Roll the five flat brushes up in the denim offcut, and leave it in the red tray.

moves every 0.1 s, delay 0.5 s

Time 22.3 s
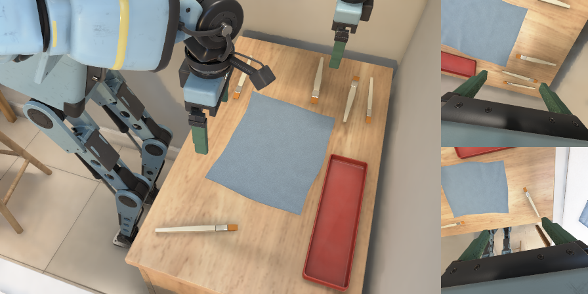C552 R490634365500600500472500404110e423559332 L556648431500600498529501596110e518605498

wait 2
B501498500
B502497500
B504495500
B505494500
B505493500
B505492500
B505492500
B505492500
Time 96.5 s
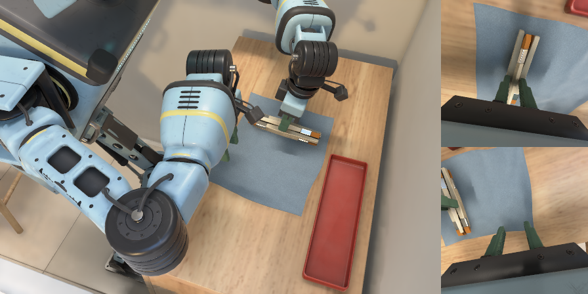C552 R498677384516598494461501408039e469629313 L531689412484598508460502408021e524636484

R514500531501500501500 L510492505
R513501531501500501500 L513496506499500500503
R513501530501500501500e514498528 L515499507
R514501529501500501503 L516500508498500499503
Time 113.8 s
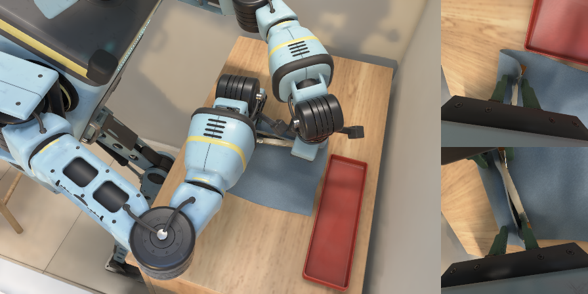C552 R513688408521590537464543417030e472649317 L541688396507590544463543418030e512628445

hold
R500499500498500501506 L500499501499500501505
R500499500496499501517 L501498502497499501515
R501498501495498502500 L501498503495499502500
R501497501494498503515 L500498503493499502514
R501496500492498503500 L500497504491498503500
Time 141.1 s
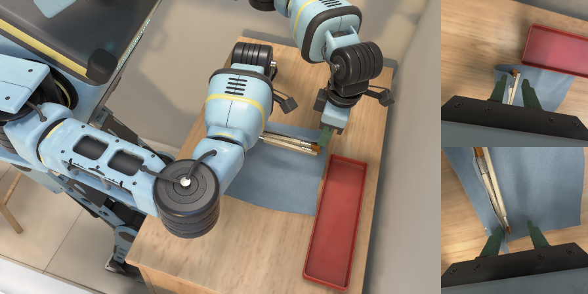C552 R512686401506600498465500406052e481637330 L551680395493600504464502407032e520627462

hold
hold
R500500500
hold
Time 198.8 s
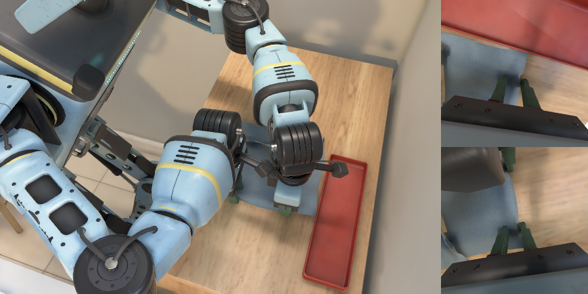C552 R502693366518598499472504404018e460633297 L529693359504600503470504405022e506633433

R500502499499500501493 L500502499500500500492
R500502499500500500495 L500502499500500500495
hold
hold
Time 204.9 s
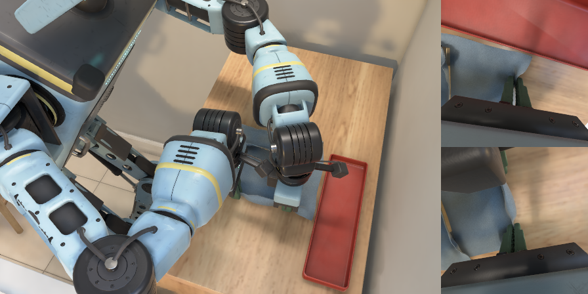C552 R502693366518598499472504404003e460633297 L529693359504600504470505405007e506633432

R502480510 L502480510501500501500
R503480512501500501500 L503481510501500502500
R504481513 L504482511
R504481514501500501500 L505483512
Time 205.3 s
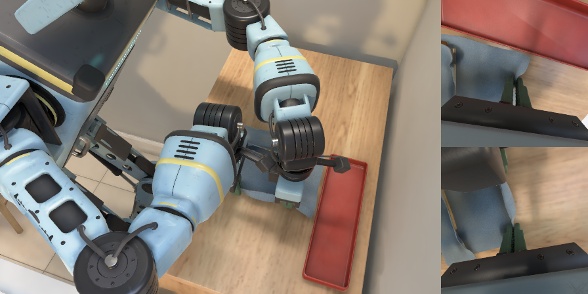C552 R502689367517599498472503404002e461631298 L529689360504600503470504405007e507630434

R503483515 L504484515501500501500
R504484516501500501500 L503484516
R506485516e510488515 L504485517501499501500
R507486517500500501500 L505487517501499502500
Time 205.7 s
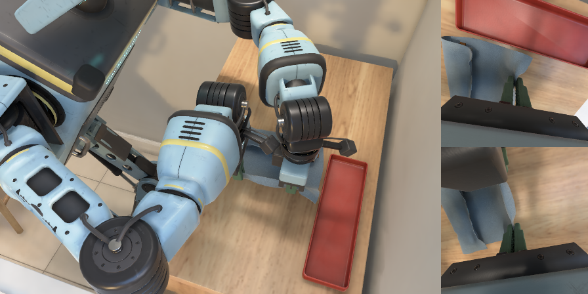C552 R503681371516599499472503404002e464627301 L530681364502600503470504405007e509626437

R507487518500500501500 L506488517
R507489519501500501500 L506489517
R506491520501500501500 L506490518500500501500
R506493520500500501500 L507493519
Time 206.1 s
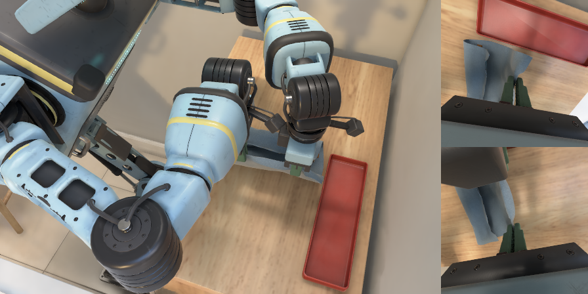C552 R505673378514599500472504404002e468623306 L532674370501600504470504405007e512622443

R506495518500500501500 L506495518501500501500
R505496516 L505495515
R503496512 L503496510500500501500
R502497509 L502498507
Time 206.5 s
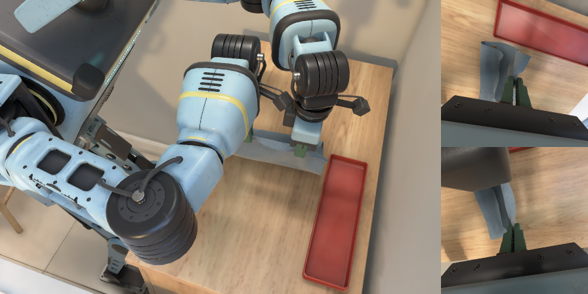C552 R508667386513599500471504404002e473619314 L534668377499600505471504404007e514619450

L501499504
R500500501500500501500
hold
R500500500
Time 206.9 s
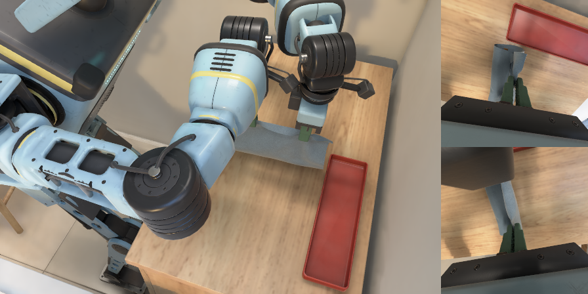C552 R510665394511599500471503404002e477617321 L537666385498600506471505404007e516617457

hold
hold
hold
hold
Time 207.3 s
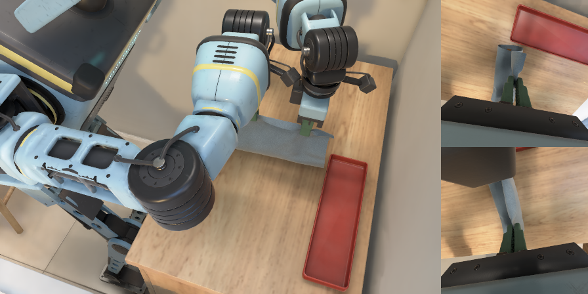C552 R511664396511599500471503404002e478617324 L537665387497600505471504404007e517617459

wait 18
R501500503 L501501503
R503501507 L502501507
R504502512 L503501511500501501500
R505502515501500499500 L503500513501501501500
R506501519e506497517 L503501516
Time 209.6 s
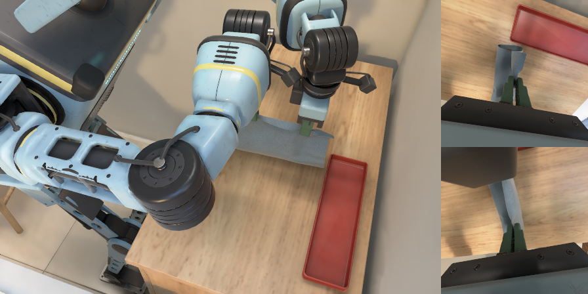C552 R511664396510599500471503404002e478617324 L537665387497600505471504404007e517617459

R506501521 L504502519
R506504522 L505504520500500501500
R506507520 L506506519
R506510518501500499500 L506510518500500501500
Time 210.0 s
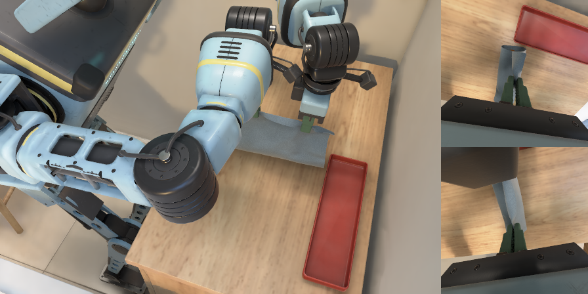C552 R512664400510599500471503404002e479617327 L538665390497600505470504405007e517618461

R506511517 L506512517499500501500
R505513516501500500500 L506514517
R504515516501500500500 L506515517499500500500
R503517515 L505516515499500500500
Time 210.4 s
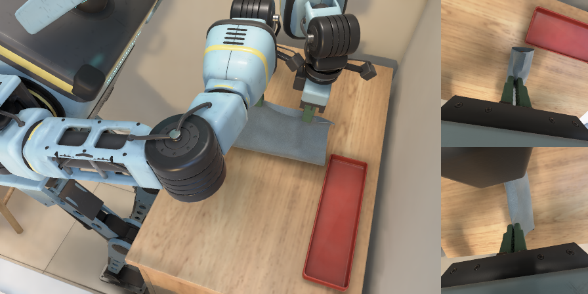C552 R514666409511599501471504404002e482617334 L540666399496600506470504405007e519618469

R503517513 L503518513
R503519511e503507511 L502519512
R503520510 L503519511499500500500e500508513
R503520510 L503520510
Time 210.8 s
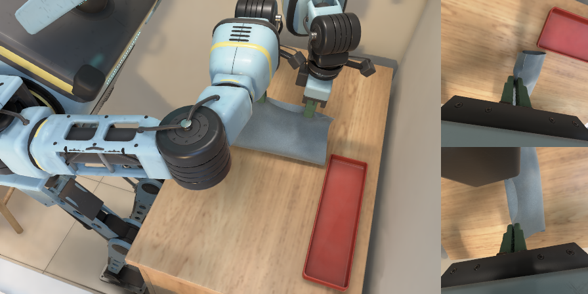C552 R517671416511599502471505404002e484620341 L542672406495600505470503405007e520622476

R503519510 L503517508
R502521507 L501519509
R503515506 L502513507
R501512505 L502510505
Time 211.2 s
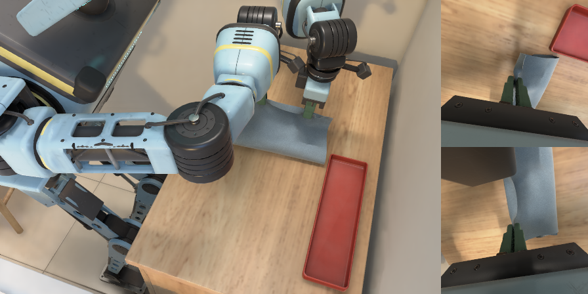C552 R518679421512599502471506404002e486624347 L544680412495600504470502405007e520626483

R501508504 L502507504
L501504502
hold
R500500500
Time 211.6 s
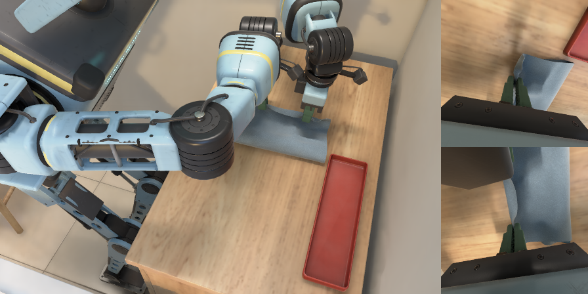C552 R519687425512599502471506404002e486627351 L545687416495600503470501405007e520629487

L500499500
hold
hold
R500500500500500500528 L500500500500500500523
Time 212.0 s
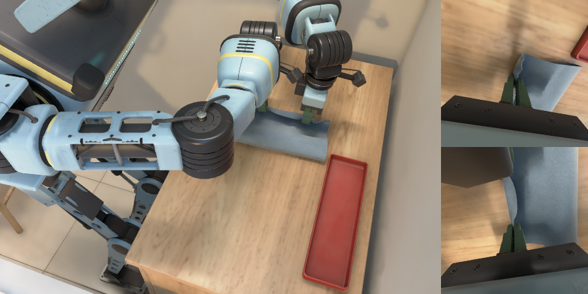C552 R520690427512599502471506404002e487630353 L545690417495600503470501405007e520631488

hold
hold
hold
hold
hold
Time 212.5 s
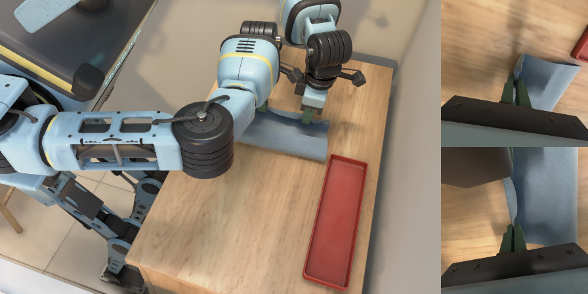C552 R520690427512599503471506404002e487630353 L545690417495600503470501405007e520631488

hold
hold
R500497500500499500500 L500497500
R500492499500498500500 L501491500
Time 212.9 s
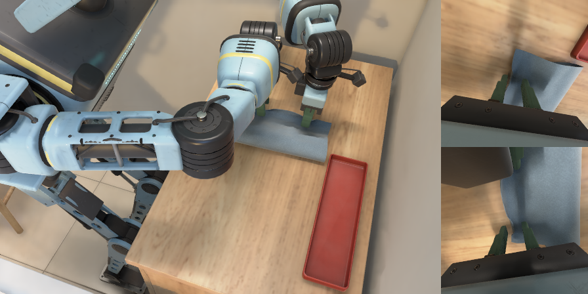C552 R520690427512599503471506404030e487630353 L545690417495600503470501405030e520631488

R499486499500496501500 L502484501
R499481499500494502500 L502479501
R499481498500491502503 L506476503
R500485497499487501500 L513474507
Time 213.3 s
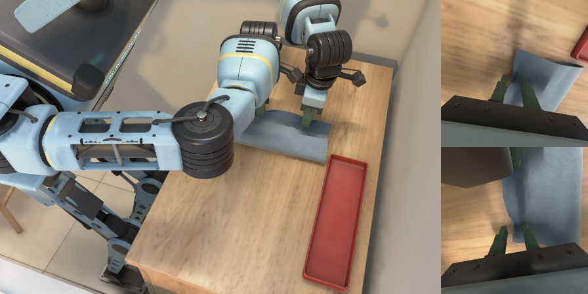C552 R520690427512599503471506404030e487630353 L545690417495600503470501405030e520631488

R500489495498484501503 L519475511499500499500
R500491495498482501500 L522476514
R499493495498482501503 L523476517500500499500
R499493495498482501500 L523475517500500498500
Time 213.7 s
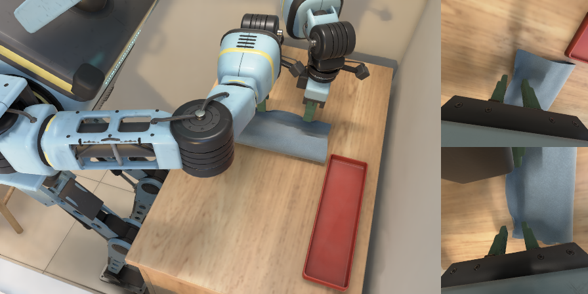C552 R519685426510599503477506403030e487627352 L546684417495600503470501405030e520628488

R499492495499482501504 L522475516
R499493496499482501500 L523475515500500498500
R499493495498482501503 L522476513
R500493494498482501500 L520479511500500499500
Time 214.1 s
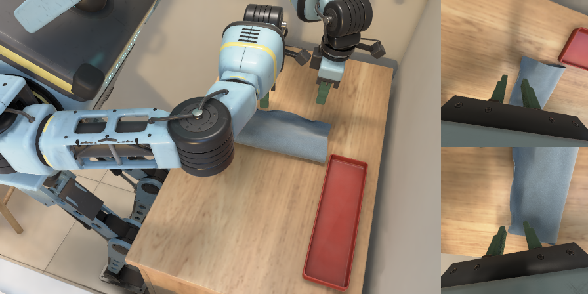C552 R519679425508600503500503400036e486625351 L553673422496600502470501405030e519624490

R500493494498482501504e499494497 L516483510
R500494495499481501500 L512488508500500499500e498493498
R500495495499482501503 L507493506
R501497495499482501500
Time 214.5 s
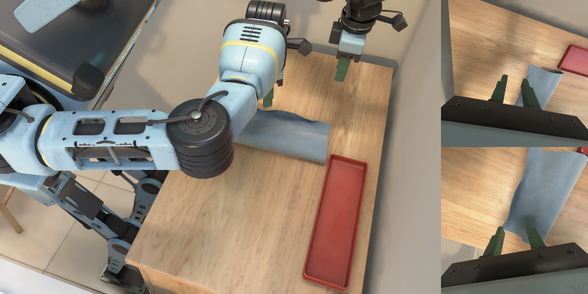C552 R519676423506600503527501404043e486625349 L563662429498600502470501405030e519619491

R502501495499482501503
R503500494500482500500
R502500494500482500503
R502500493499482500500
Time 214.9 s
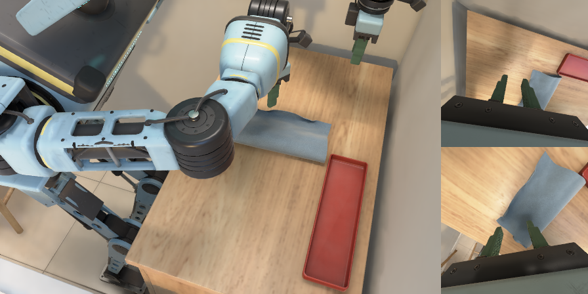C552 R518673420504600502553500415050e486623348 L570655434499600502470501405030e518616488

R502500494499482500503
R502500494499482500500
R502500495500482501503
R503500495500482501500
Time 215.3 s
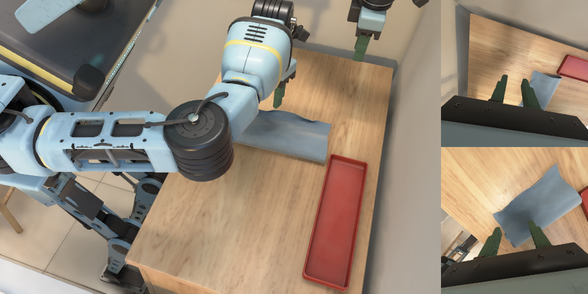C552 R519672418502600502574500433056e486623347 L571654434499600502470501405030e518615488

R503501494499482500503
R503500494499481500500e499497497
R502500494500481500503
R502500494500482500500
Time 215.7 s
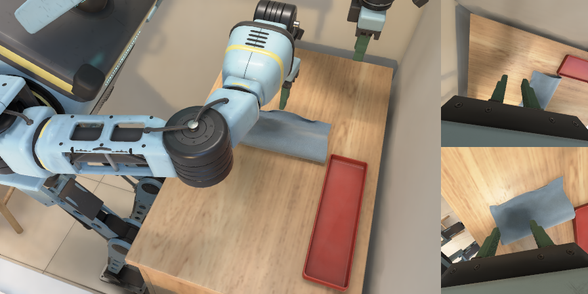C552 R520672415502600501590499456062e485624345 L571654434499600502470501405030e518615489

R501500495499482501503
R502499495499482501500
R502500495500482500500
R502502495500482500500
